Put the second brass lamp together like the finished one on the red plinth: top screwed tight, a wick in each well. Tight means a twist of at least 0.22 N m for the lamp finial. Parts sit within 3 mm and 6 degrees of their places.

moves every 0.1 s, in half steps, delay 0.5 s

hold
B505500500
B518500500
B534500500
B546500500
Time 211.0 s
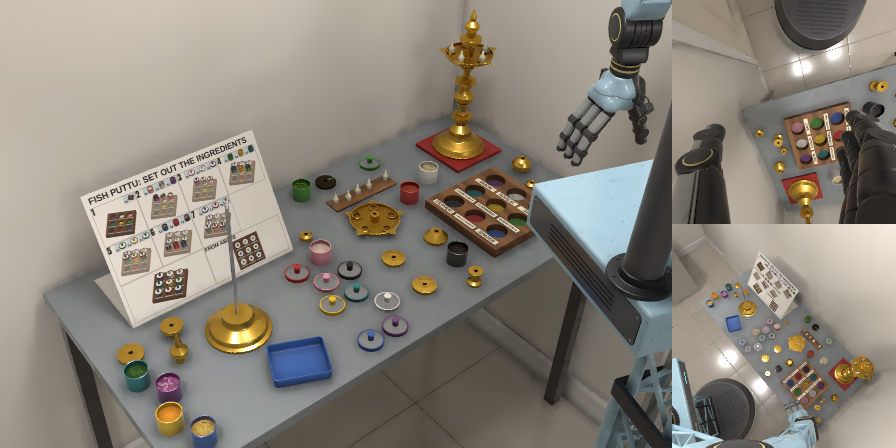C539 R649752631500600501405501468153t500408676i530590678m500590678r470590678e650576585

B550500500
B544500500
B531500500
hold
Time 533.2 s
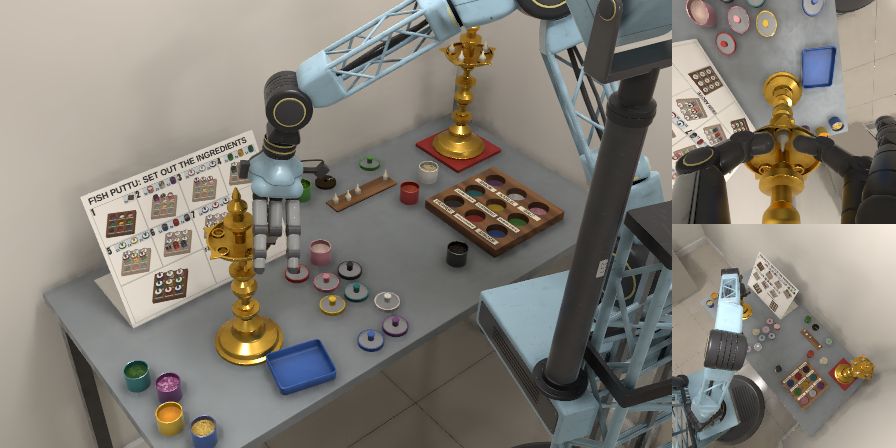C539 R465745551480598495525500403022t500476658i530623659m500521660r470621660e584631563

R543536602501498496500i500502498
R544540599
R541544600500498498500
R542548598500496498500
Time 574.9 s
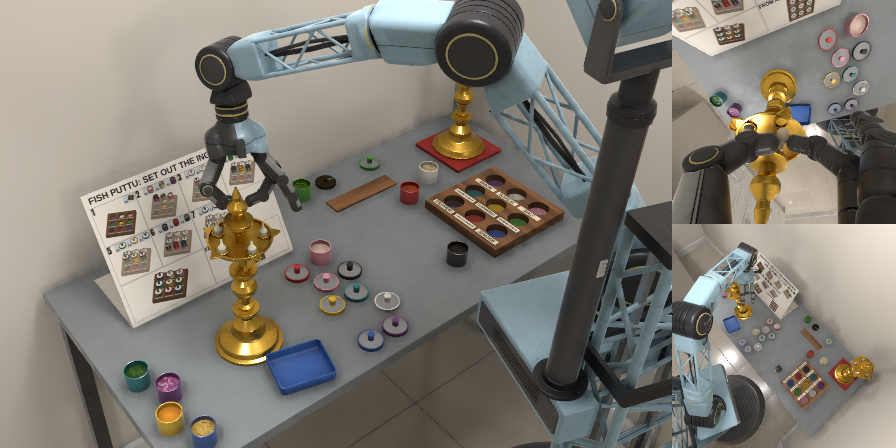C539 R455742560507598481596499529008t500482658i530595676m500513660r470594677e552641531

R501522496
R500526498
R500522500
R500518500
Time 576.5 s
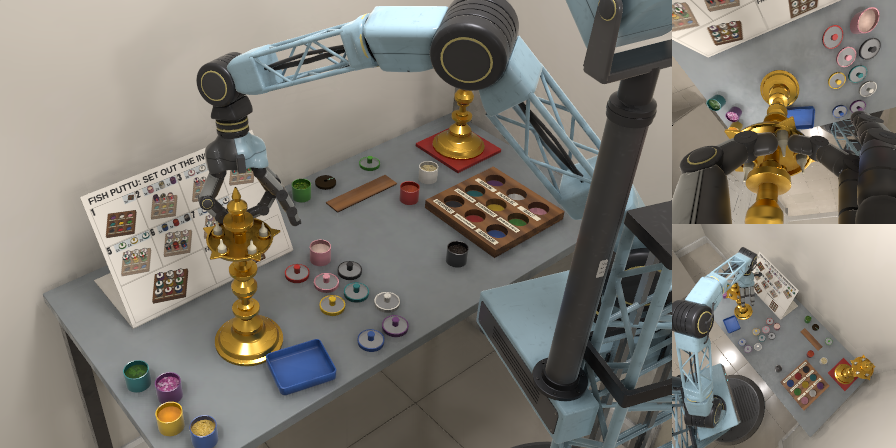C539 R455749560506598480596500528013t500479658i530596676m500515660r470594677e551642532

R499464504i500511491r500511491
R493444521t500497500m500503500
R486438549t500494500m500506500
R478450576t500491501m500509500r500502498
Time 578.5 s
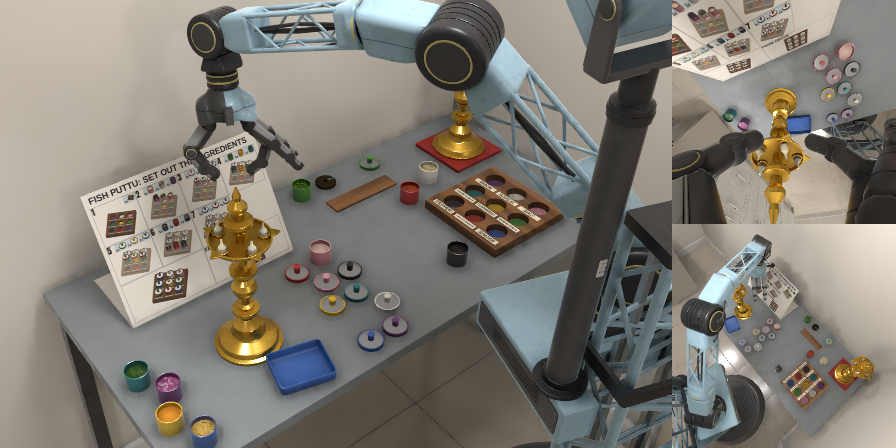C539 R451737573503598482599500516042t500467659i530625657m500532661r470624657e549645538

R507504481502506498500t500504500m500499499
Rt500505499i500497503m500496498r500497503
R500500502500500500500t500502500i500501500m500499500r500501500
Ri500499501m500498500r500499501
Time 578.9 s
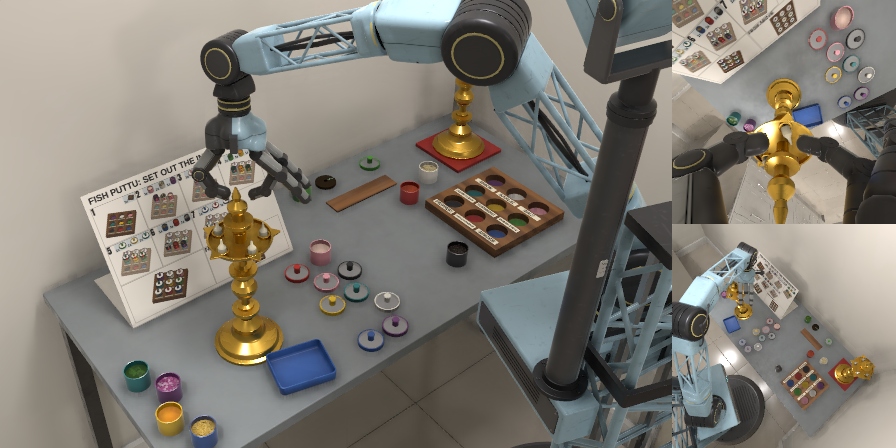C539 R454740561500599485600500500032t500470657i530625657m500525660r470624657e556638528

R502502500i500501499m500501501r500501499
R503510496r500501499
R505518495i500503497r500504496
R505522495
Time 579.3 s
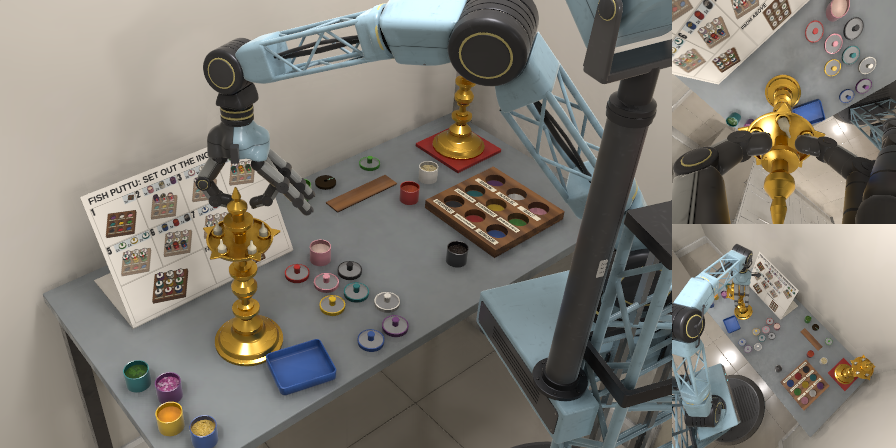C539 R455740559500599486600500497025t500475657i530624658m500522659r470624658e556637526

R503520496m500501500
R501516496r500504496
R501514496i500504496r500503497
R501512494
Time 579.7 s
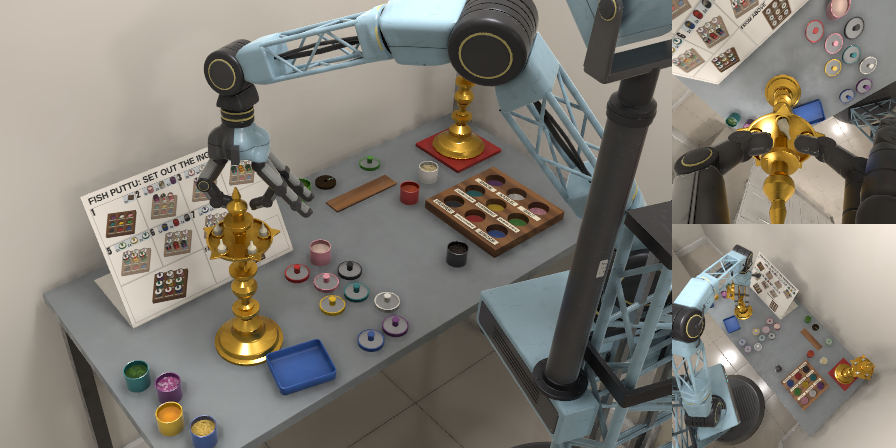C539 R455742559500599486600500498025t500475658i530622659m500523660r470622659e556637526

R501512496
hold
hold
Rr500503497
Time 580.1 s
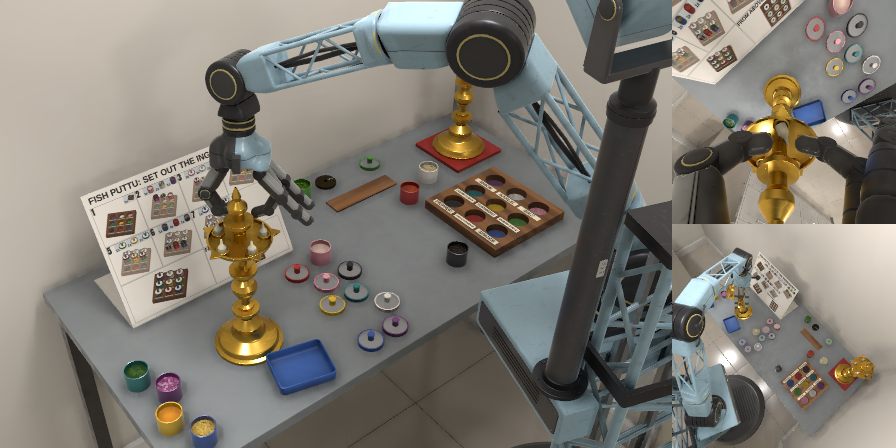C539 R455747558500599486600500498026t500475658i530622659m500524660r470622660e555638526

Rt500503500i500503498m500497500r500504497
R498500500t500502499i500501499m500497499r500502498
Rt500501500i500502498m500499500r500504497
Rm500499500
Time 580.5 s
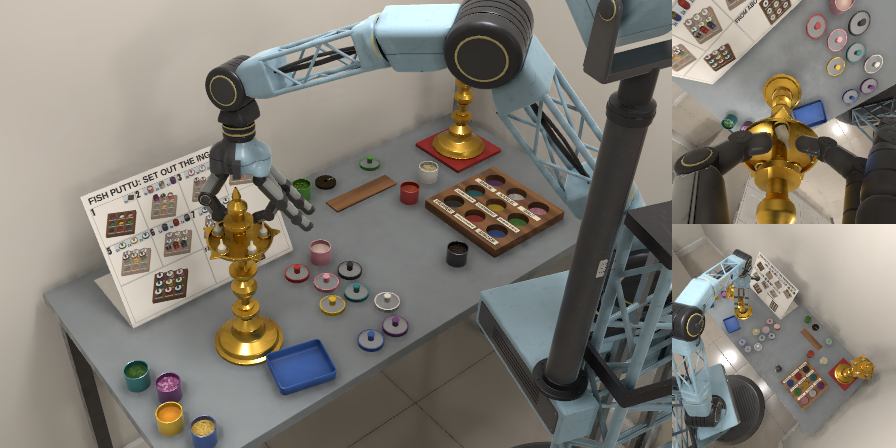C539 R455748557500599486600500498026t500475658i530622659m500524660r470621661e555638526

Rt500501500i500497503m500498500r500498502
Rt500502500i500501499r500500499
Rt500501500m500499500r500501499
Rt500502499i500499501m500498499r500500499
Rt500501500i500502498m500499500r500503497
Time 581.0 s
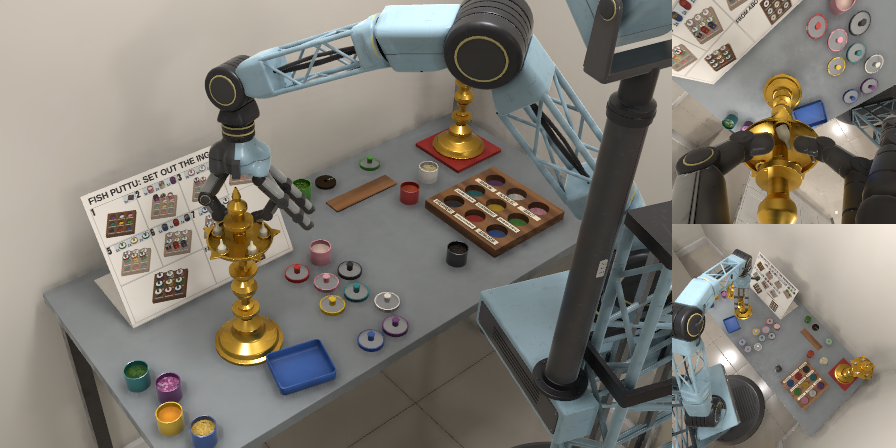C539 R455748557500599486600500498022t500476658i530624657m500521660r470624657e555638526

Rt500499500m500500501
Rt500501500i500501499m500498500r500503497
Rt500501500i500503497m500499500r500505496
Rt500501500i500503497
Rt500502499i500501499m500498499r500503498
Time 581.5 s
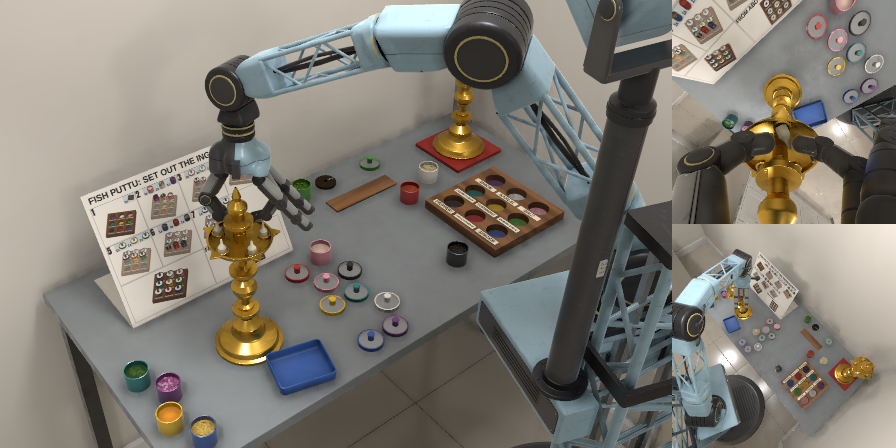C539 R455748557500599486600500498018t500478658i530621660m500519660r470619662e555638526

Rt500503500i500503497m500497500r500504497
Rt500501500m500499500r500502498
Rt500501500i500501499m500498500r500499500
Rt500502501i500504496m500499501r500501499
Rt500501500i500504496m500499500r500502498
Rt500502499i500502498m500498499r500502498
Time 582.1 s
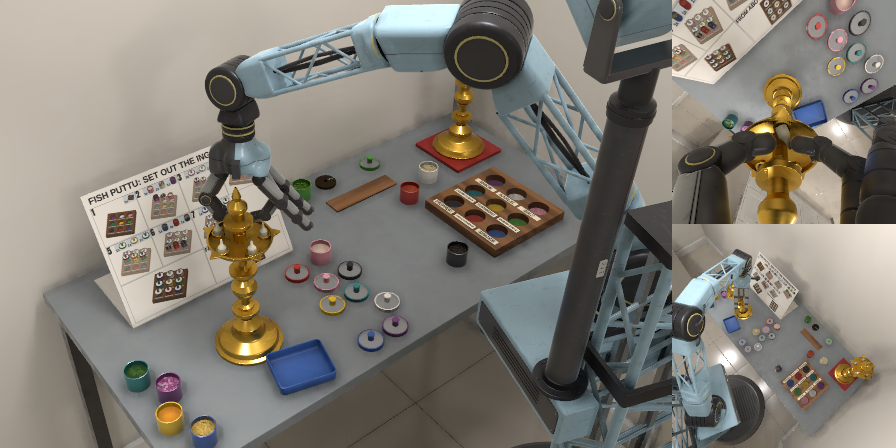C539 R455748557500599486600500498014t500480657i530620661m500516659r470624658e555638526

Rt500500499i500505495m500499500r500504496
Rt500501500
hold
Rt500502500i500503497m500498499r500503498
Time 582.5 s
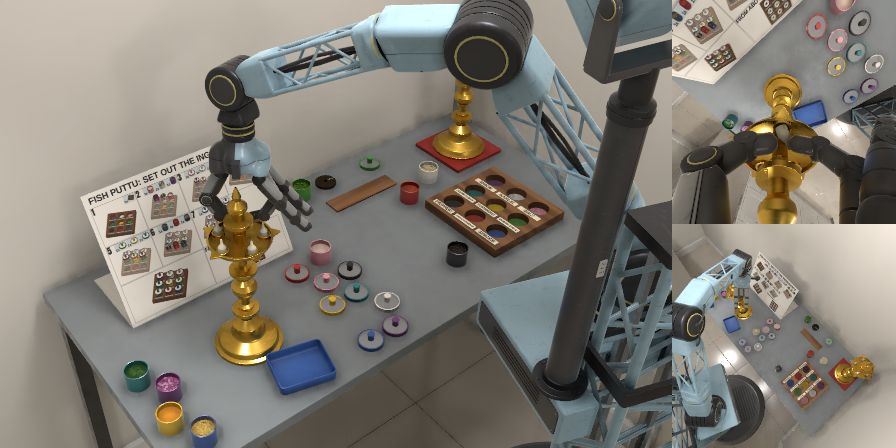C539 R455748557500599486600500498012t500481658i530620661m500516660r470621661e555638526

Rt500502500i500506495m500497500r500505495
Rt500505500m500496500
Rt500501501m500499501r500503497
R500500500t500501499i500502498m500498498r500499501
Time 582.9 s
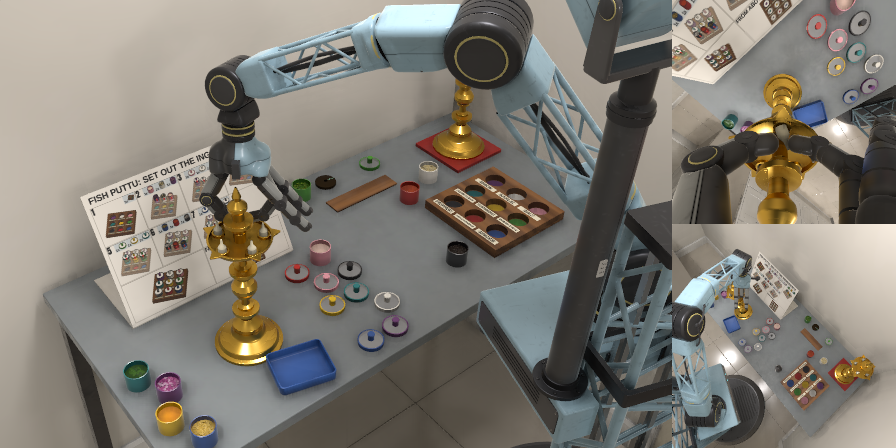C539 R455748557500599486600500498010t500482657i530619662m500515660r470620661e555638526

Ri500497503m500497498r500495504
Rt500502499i500495504m500496498r500493506
Ri500494505r500493506
R498500500i500495504r500494505
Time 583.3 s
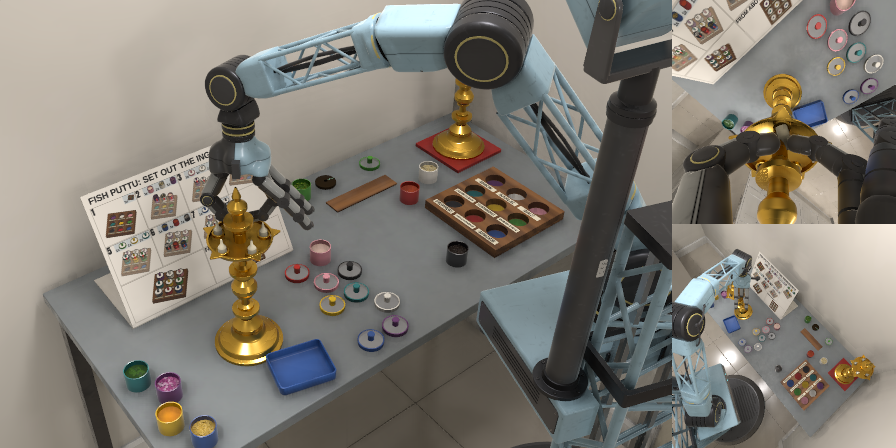C539 R455748557500599486600500498007t500484658i530624658m500514661r470624657e555638526

Ri500494504r500493505
R498502500
R498502500i500496503
Ri500497502r500498501
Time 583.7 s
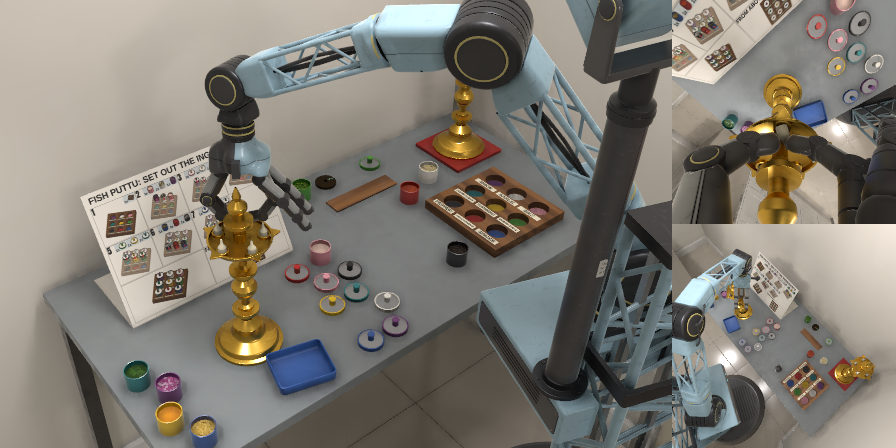C539 R455748557500599486600500498007t500483658i530619662m500513659r470617663e555638526

R496502499
hold
R498502500
hold
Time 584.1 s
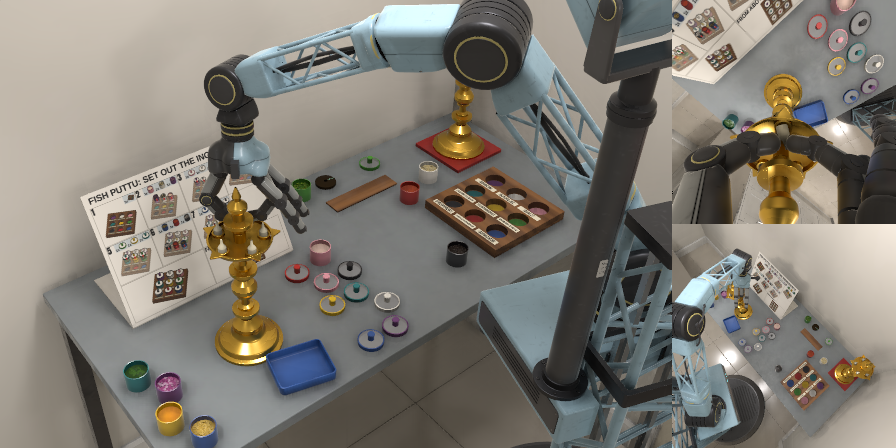C539 R455748557500599486600500498006t500484658i530613666m500512659r470612667e554639526

hold
R498502502496500501500
R500500502490500501500
R499500504486500500500
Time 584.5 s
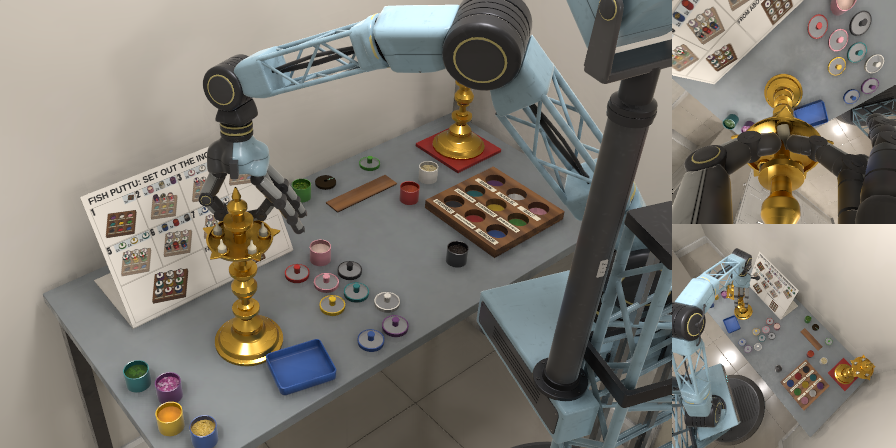C539 R454748557500599486600500498006t500484658i530611667m500513659r470610668e554639526

R499500504482500500500
R501500504482500500500
R501498504482500500500
R502498502484500502500
R501498504486500502500
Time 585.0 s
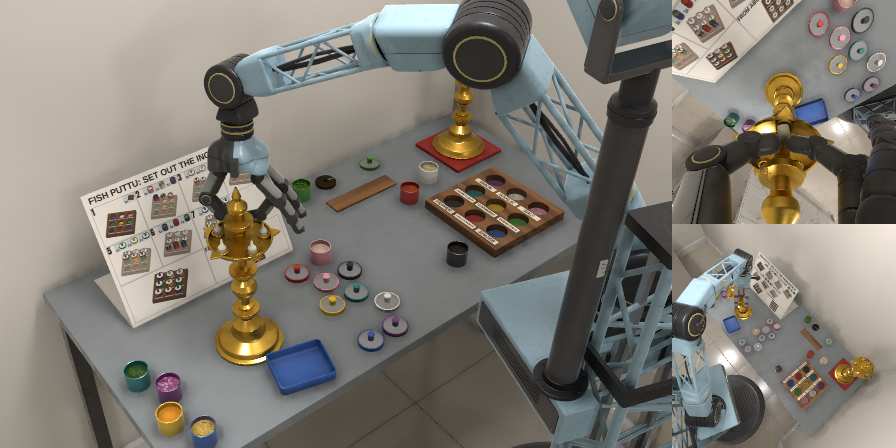C539 R454747557500598481600500497004t500485657i530611667m500512659r470610668e554639528

Rt500501500
R500500500500500500500i500514489m500501502r500515489
Rt500504501m500497502
Rt500505500r500511491
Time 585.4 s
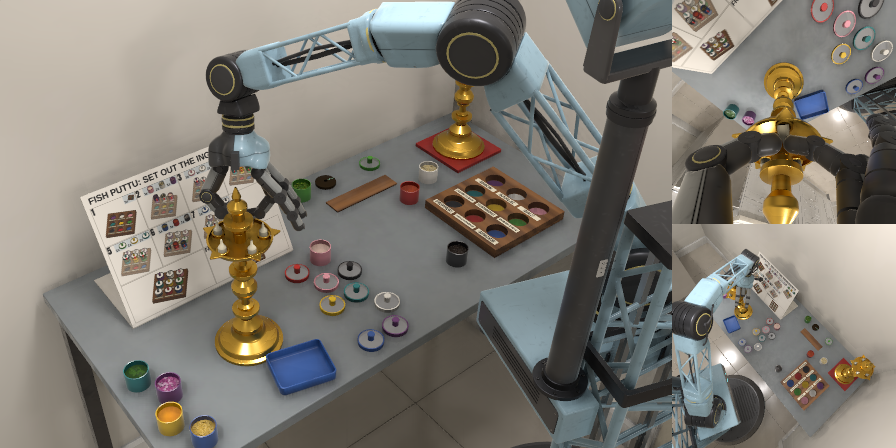C539 R454747557500595469600500497002t500485657i530611667m500510658r470610668e553641533

Rt500500499i500504497m500500499r500503498
Rt500500499i500496504m500500499r500498502
Rt500502499i500493506m500497499r500494505
Rt500501500i500495504m500498500r500495504
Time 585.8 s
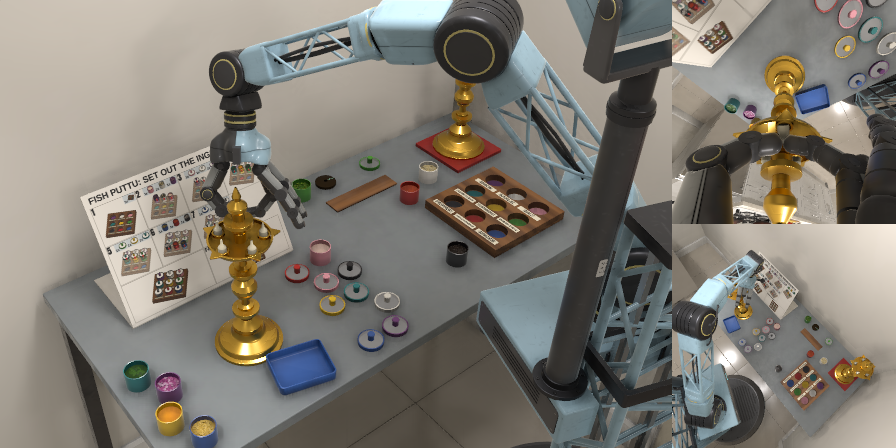C539 R454747557499594467600500498000t500486658i530620660m500510659r470622660e553641535

Ri500501499m500500501r500499500
Rt500496501i500506495m500506501r500505496
Rt500491501m500511501r500506495
R503504496504502501500t500489502m500514501
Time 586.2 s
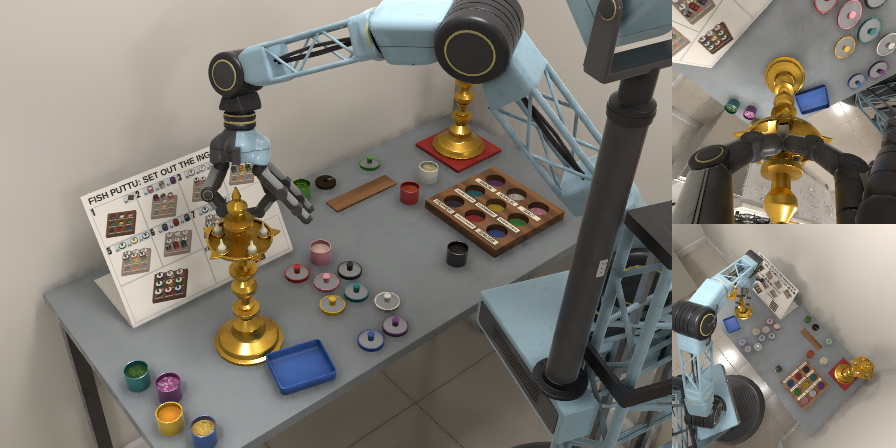C539 R454747558499594467600500497000t500487657i530621660m500509659r470622659e553641535

R503506494508504499500t500491500m500509500
R505508493512506500500t500496500m500504500
R505510495512508500500
R503508492512506500500
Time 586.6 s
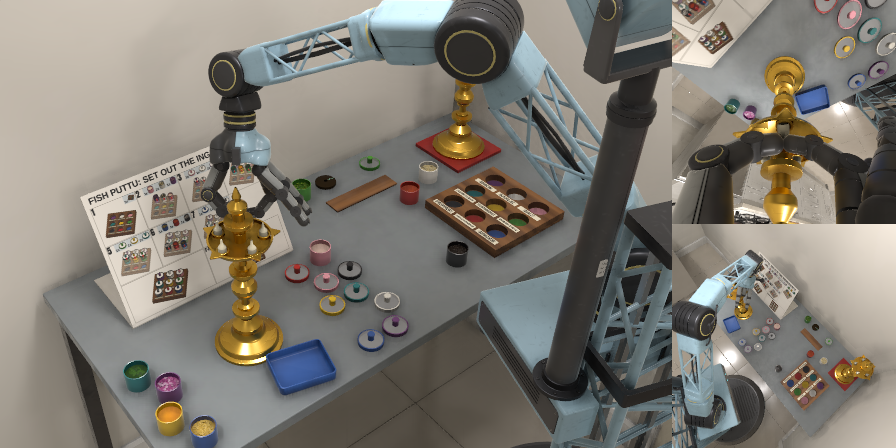C539 R454747558499594467600500497005t500485658i530624658m500513660r470624657e553641535

R501506492510504499500
R499504490508502499500
R501504492508502499500
hold
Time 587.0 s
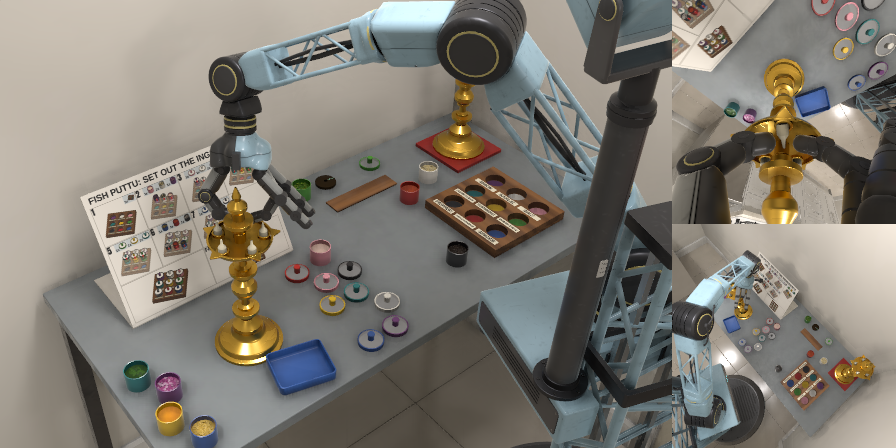C539 R455749557498596473600500494022t500477658i530625657m500522660r470623658e554640531

R501500496
hold
hold
Rt500505500m500497500
